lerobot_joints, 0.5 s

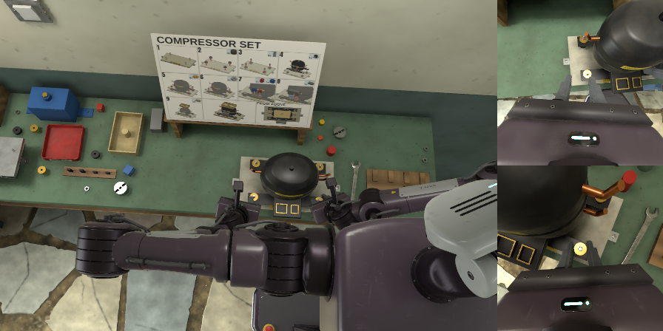R joints 49 14 -114 95 -18 -62 -70, 322 77 50, 45 21 -87, 42 -91 0, 24. L joints 21 90 -98 127 25 -29 -113, 292 305 130, 56 -10 -82, -17 -98 0, 32. Torso joints 940. Base. Camera -15 275 1339, 32 2 -95, 5 -100 0
{"right_j1.pos": 48.5, "right_j2.pos": 13.7, "right_j3.pos": -114.0, "right_j4.pos": 94.8, "right_j5.pos": -17.8, "right_j6.pos": -61.7, "right_j7.pos": -70.2, "right_grip.pos": 22, "left_j1.pos": 21.2, "left_j2.pos": 89.6, "left_j3.pos": -98.0, "left_j4.pos": 127.2, "left_j5.pos": 24.5, "left_j6.pos": -29.1, "left_j7.pos": -112.8, "left_grip.pos": 29, "t1.pos": 940.1, "forward.pos": 0.0, "left.pos": 0.0, "turn_left.pos": 0.0}

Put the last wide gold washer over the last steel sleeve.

{"right_j1.pos": 48.5, "right_j2.pos": 13.6, "right_j3.pos": -114.2, "right_j4.pos": 94.6, "right_j5.pos": -17.7, "right_j6.pos": -61.5, "right_j7.pos": -70.2, "right_grip.pos": 36, "left_j1.pos": 21.2, "left_j2.pos": 89.6, "left_j3.pos": -98.0, "left_j4.pos": 127.3, "left_j5.pos": 24.5, "left_j6.pos": -29.1, "left_j7.pos": -112.8, "left_grip.pos": 29, "t1.pos": 939.9, "forward.pos": -0.1, "left.pos": 0.1, "turn_left.pos": 0.0}
